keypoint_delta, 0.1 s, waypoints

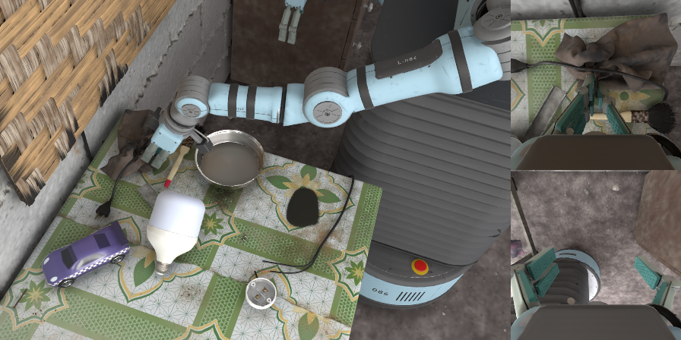R 168 960 1168, 0 100 0, 32 0 95, 120. L -157 925 678, -40 91 7, 31 6 95, 4. Camera 949, 5 82 58, 100 -7 0

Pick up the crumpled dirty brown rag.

R500500500 L500503501503500504500500496
